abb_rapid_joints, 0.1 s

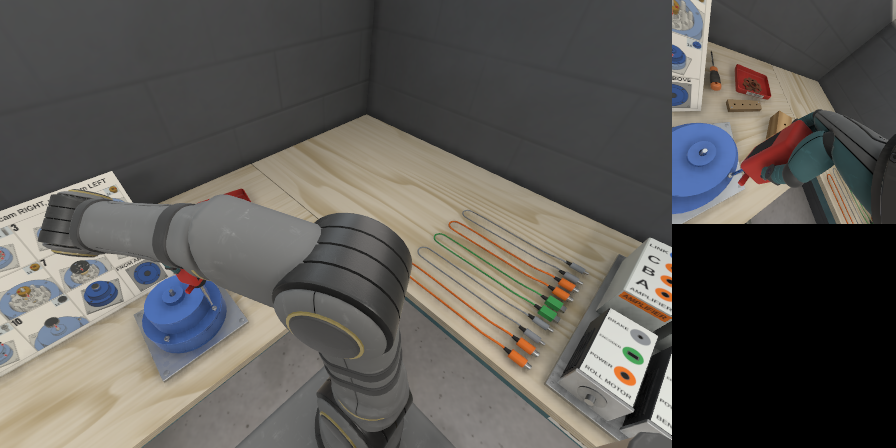R joints -6 0 21 105 -37 74 94, 433 87 244, 0 3 -100, 56 -83 -2, 36, tips 14 14 105, 18 62 106, 5 62 105. Torso joints 516. Base. Camera 0 105 670, 52 -47 -71, -67 -75 0
MoveAbsJ [-6.4,-0.3,21.4,104.6,-36.7,73.7,94.1], vmax, fine, tool0;
g_MoveTo 35.5;
Set_thumb [13.9,13.9,104.7];
Set_index [18.4,62.3,105.6];
Set_middle [4.7,61.7,105.0];
Set_torso [515.8];
Set_base [0.0,0.0,0.0];

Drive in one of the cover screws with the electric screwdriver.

MoveAbsJ [-6.4,-0.5,21.4,104.9,-36.7,73.6,94.2], vmax, fine, tool0;
g_MoveTo 20.7;
Set_thumb [15.8,50.8,91.6];
Set_index [17.1,42.2,100.3];
Set_middle [4.5,43.5,98.0];
Set_base [0.0,-0.1,0.0];
